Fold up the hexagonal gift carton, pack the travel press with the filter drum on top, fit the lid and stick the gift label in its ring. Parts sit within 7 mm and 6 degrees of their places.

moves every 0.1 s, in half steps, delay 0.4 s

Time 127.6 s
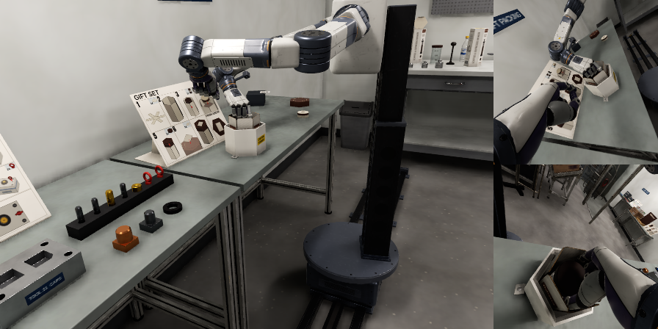C523 R493598592505600501553498415055t515502625i515599625m506545562r490543556l478542551e530534666 L468565533501599517494517402000t533422594i529391621m505460564r490462559l478463555e542523488

R516416522500496500500t499495500m500500501
R532438550500494500500t500497500m500499503r500498502l500499501
R547466576500492500500t500499500i500501500m500499506r500497504l501497503
R557488591500490500500t500501500m500500506r500498506l501498505
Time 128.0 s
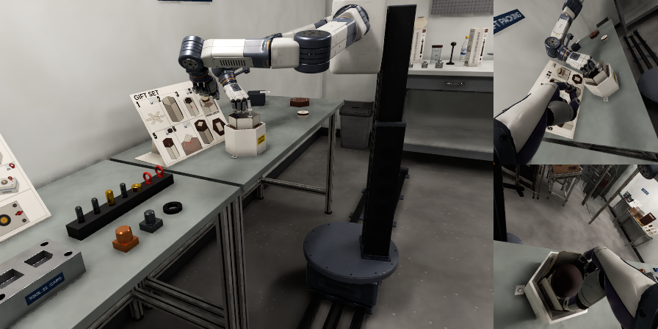C523 R493591592505600501553498415056t515499624i515595625m506545562r490543556l478542551e529532668 L468565533501599517494517402000t533422594i529391621m505460564r490462559l478463555e542523488

R560496595501488498500m500500506
R559502592501488498500m500500506r500500503l500500502
R560508590500488500500r500500502l500500502
R562516591500488500500r500500502
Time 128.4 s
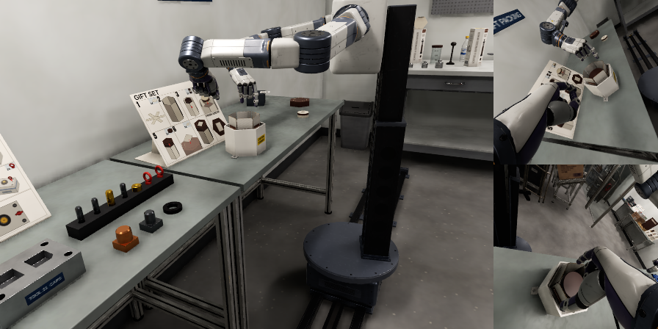C523 R501580604504600501557499418059t515496624i515596625m506544567r490541559l479540553e529525684 L468565533501598517494517402000t533422594i529391621m505460564r490462559l478463555e542523488

R561522593501490498500m500500501r500500502l500500502
R558528594501490498500r500500502l500500502
R558530590500488500500r500500502
R556530587500488500500
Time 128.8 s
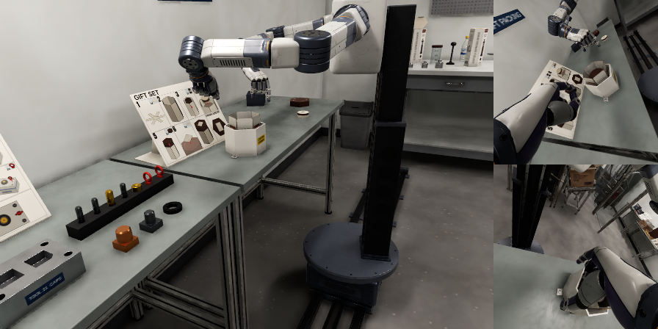C523 R513580624503600501564499423058t515497624i515596625m506544573r490540563l479539557e536524706 L468565533501598517494517402000t533422594i529391621m505460564r490462559l478463555e542523488

R557530591500488500500l500500501
R558530590501488498500
R556530587501488498500
R556532587500490500500
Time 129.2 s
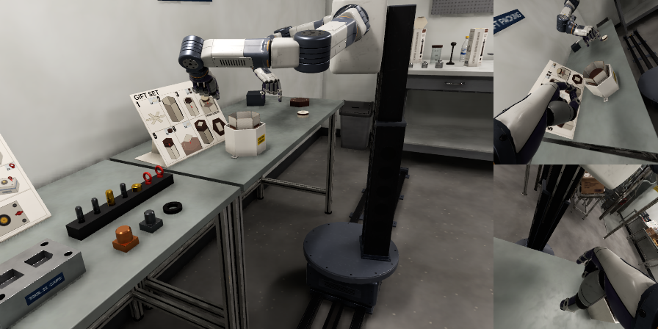C523 R526586644502600501570499428058t515497624i515596625m506544574r490540565l479539559e547526723 L468565533501599517494517402000t533422594i529391621m505460564r490462559l478463555e542523488

R556534587500490500500
R558534590500488500500
R556534587500488500500
R559532586500490500500
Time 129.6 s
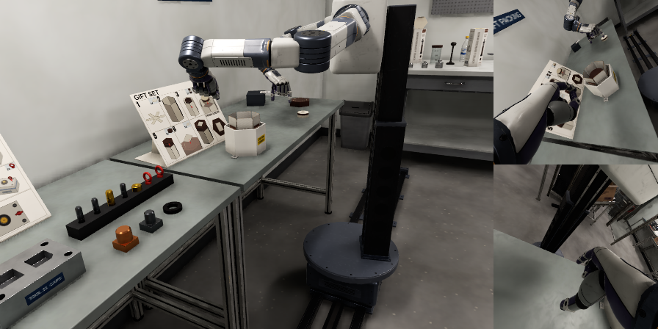C523 R538592663502600501576499434058t515497624i515596625m506544574r490541566l478539560e562527737 L468565533501599517494517402000t533422594i529391621m505460564r490462559l478463555e542523488

R561530586502490501500
R558530588502488501500
R555532586500488500500
R551530583500490500500
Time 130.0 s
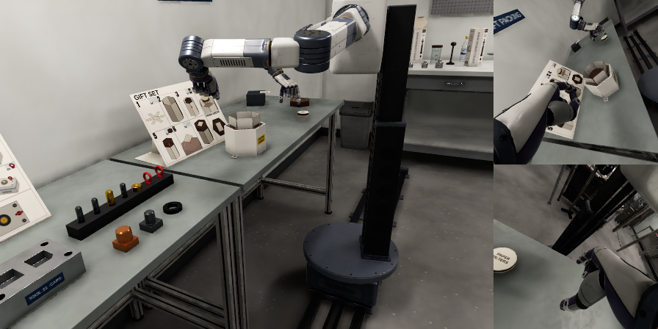C523 R551600682501600500581499441058t515497624i515596625m506544574r490541566l478539560e580527747 L468565533501599517494517402000t533422594i529391621m505460564r490462559l478463555e542523488

R551528579500492500500
R541522561500492500500
R527514542502494501500
R512508521
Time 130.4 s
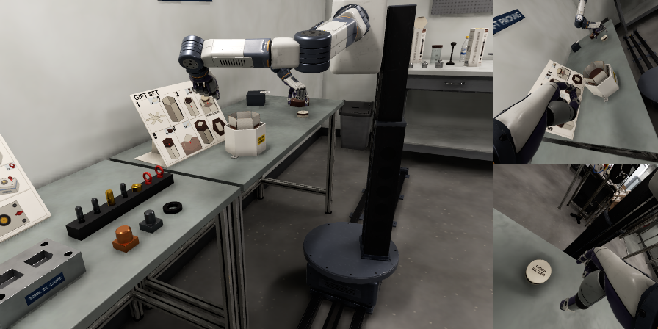C523 R563607701500600500585500448058t515497624i515596625m506544574r490541566l478539560e597525752 L468565533501599517494517402000t533422594i529391621m505460564r490462559l478463555e542523488

hold
hold
hold
R496516501500498500500e494516500 Le500510500
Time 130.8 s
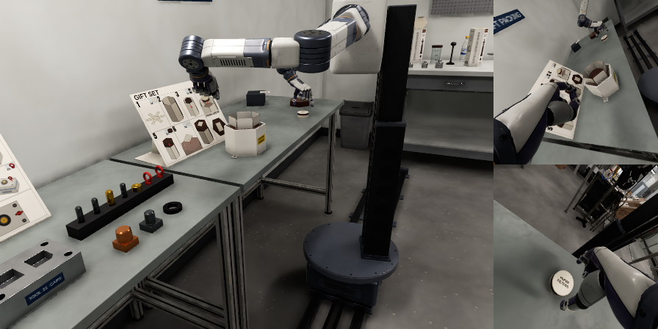C523 R571611713500600500588500452058t515497624i515596625m506544574r490541566l478539560e608522754 L468565533501599517494517402000t533422594i529391621m505460564r490462559l478463555e542523488

R494534500498498499500
R492538498
R494536498
R498534499
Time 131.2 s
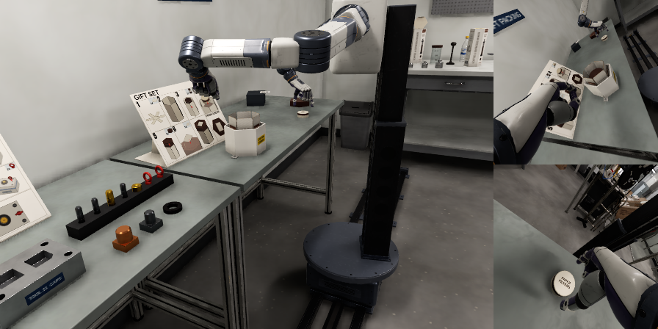C523 R571611713500600501588500452058t515497624i515596625m506544574r490541566l478539560e608522754 L468565533501599517494517402000t533422594i529391621m505460564r490462559l478463555e542523488

R500528500
R502516501
hold
hold
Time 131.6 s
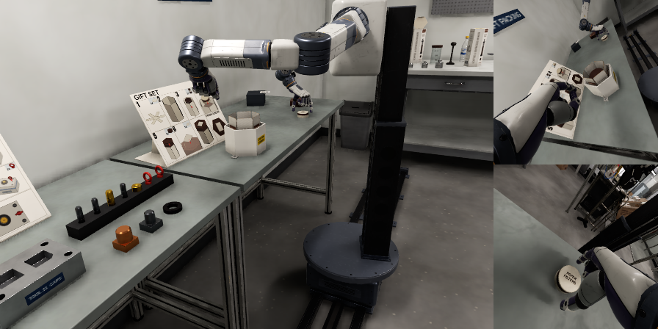C523 R570619713500600500588500453058t515497624i515596625m506544574r490541566l478539560e605526753 L468565533501599517494517402000t533422594i529391621m505460564r490462559l478463555e542525488

R500500500
Rt500507500i500494500
Rt500513500i500488500
Rt500512500
Rt500512500i500489500
Rt500511500i500489500
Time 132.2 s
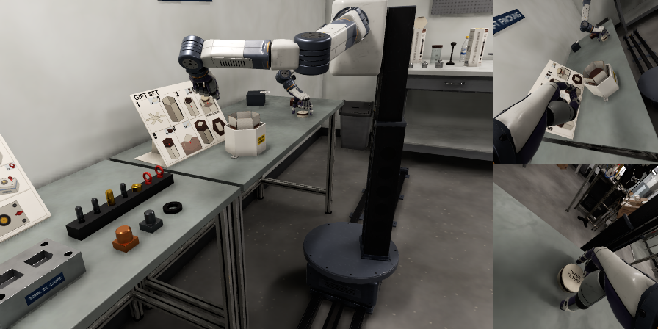C523 R570622713500600500588500453058t515497624i515596625m506544574r490541566l478539560e603528753 L468565533501599517494517402000t533422594i529391621m505460564r490462559l478463555e542525488

Rt500511500i500488500
Rt501502500i501497500
Rt501507499i502492499m500500498r500500498l501500498
Rt501513498i502487498m500500497r500500497
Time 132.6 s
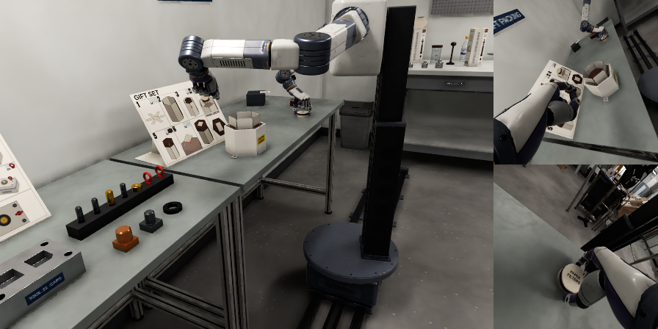C523 R570622713500600500588500453039t515510624i515584625m506544574r490541566l478539560e603528753 L468565533501599517494517402000t533422594i529391621m505460564r490462559l478463555e542525488

Rt500514499l501500497
R498496499t501516498i501485498m500500497r500500497l501500497
R497478495500502500500t501516498m500500497r500500497
R492460485m500500497l500500498
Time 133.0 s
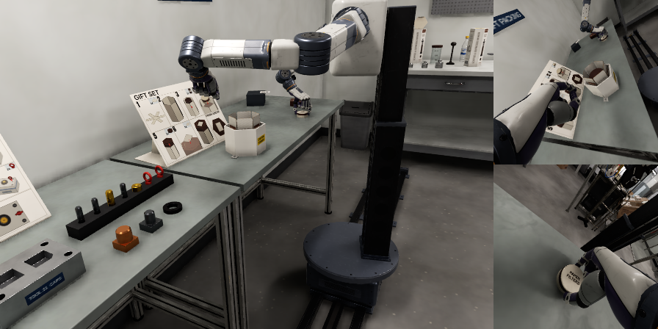C523 R570622713500600500588500453036t515511624i515581625m506544573r490541565l479539559e603528753 L468565533501599517494517402000t533422594i529391621m505460564r490462559l478463555e542525488

R477454461500506500500m500500497r500500497l500500498
R462458435500508500500
R450464419500508500500m500500497r500501497l500501498
R445468414500510500500
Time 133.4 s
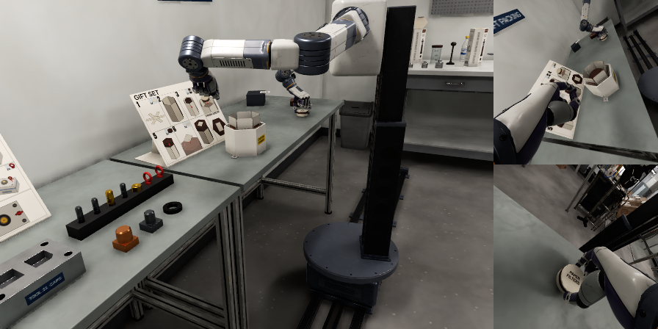C523 R569619712500600500588500452035t515512624i515581625m506544569r490540561l480539555e604527753 L468565533501599517494517402000t533422594i529391621m505460564r490462559l478463555e542525488

R445468415500512500500m500500497r500501498l500501498e430510482
R445468415500512500500
R445468415500510500500
R445466415499510502500m500501499r500501499l500501499
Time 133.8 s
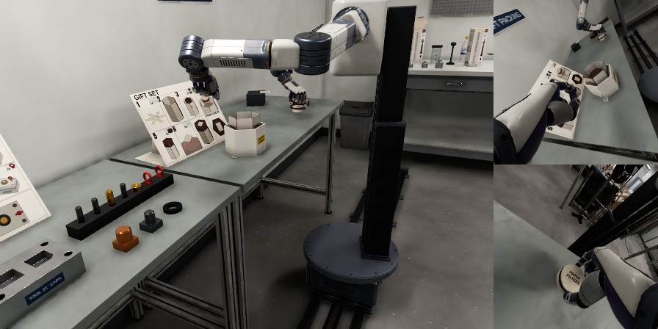C523 R561611698500600500585500447035t515512624i515581625m506544566r490541558l479540553e597528752 L468565533501599517494517402000t533422594i529391621m505460564r490462559l478463555e542525488

R446464418497510501500
R446464418497510501500
R449466417500512500500
R449466417500512500500
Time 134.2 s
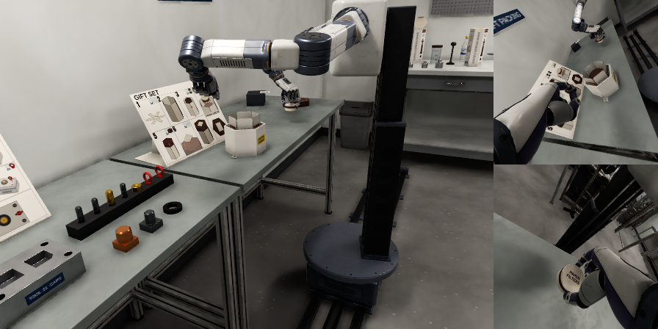C523 R549604680500600501580500441035t515512624i515581625m506544564r490541557l479540552e582531747 L468565533501599517494517402000t533422594i529391621m505460564r490462559l478463555e542525488

R449466417500510500500e432494449
R447464416499510502500
R449466417499510502500
R450466419498510499500
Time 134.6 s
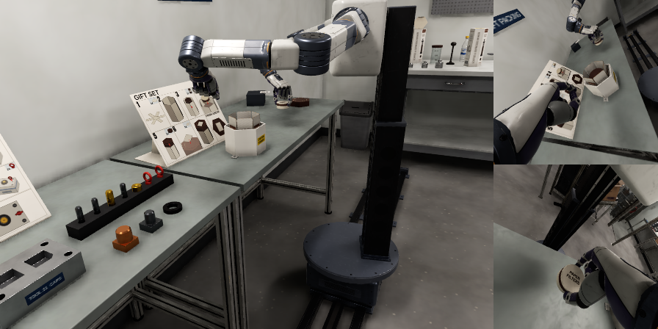C523 R538596662500600501575500434036t515512624i515581625m506545563r490542556l478541551e566532739 L468565533501599517494517402000t533422594i529391621m505460564r490462559l478463555e542525488

R450464419500510500500
R452464420499510502500
R451466417499512502500
R448468419499512502500
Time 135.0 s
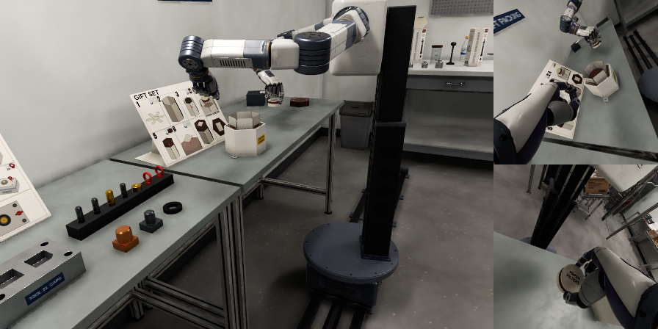C523 R526589644500600501570500429036t515512624i515581625m506545563r490542556l478541551e552531727 L468565533501599517494517402000t533422594i529391621m505460564r490462559l478463555e542524488

R445476415499510502500
R441484414499510502500
R444490413500510500500
R447494414500510500500
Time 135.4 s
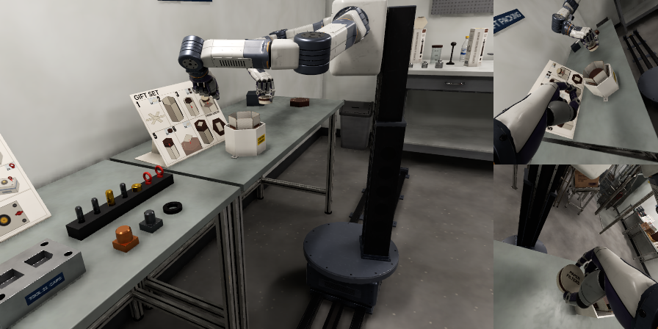C523 R515581626500600501564500423036t515512624i515581625m506545563r490542556l478541551e541529713 L468565533501599517494517402000t533422594i529391621m505460564r490462559l478463555e542524488

R449498417499510502500
R451500424499510504500
R460502441499508502500
R470504461499506502500
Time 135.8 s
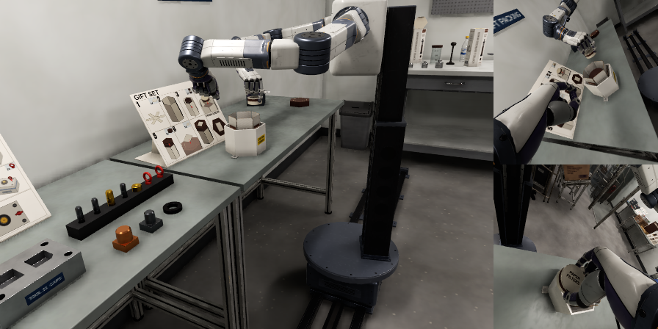C523 R503578608501600501558500419036t515512624i515581625m506545563r490542556l478541551e532527695 L468565533501599517494517402000t533422594i529391621m505460564r490462559l478463555e542524488

R485504481
R495502494
hold
hold
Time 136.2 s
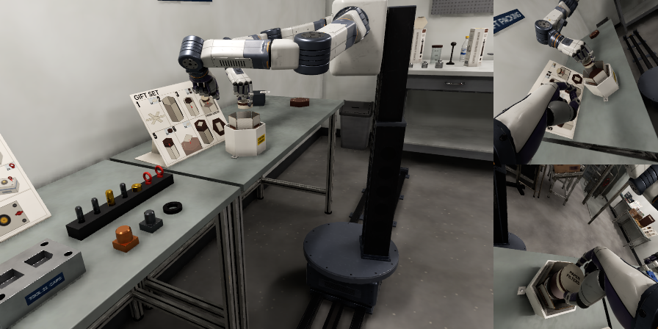C523 R494578593501600501553501415036t515512624i515581625m506545563r490542556l478541551e528526676 L468565533501599517494517402000t533422594i529391621m505460564r490462559l478463555e542524488

R500518500498500499500
R500538500
R501548498498500499500
R503550497
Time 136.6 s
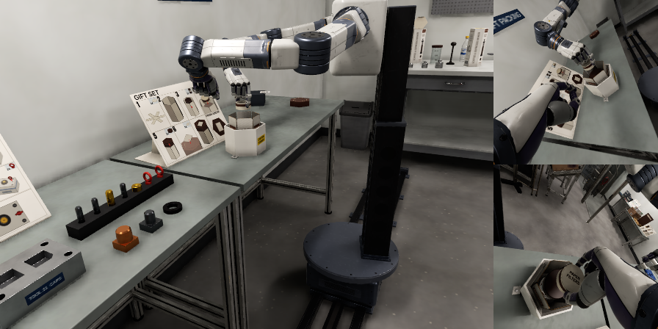C523 R493578592500600501552501415036t515512624i515581625m506545563r490542556l478541551e528526673 L468565533501599517494517402000t533422594i529391621m505460564r490462559l478463555e542524488

R503540499
R502528501
R500518500
R502516501t502516498r499501499l500501500
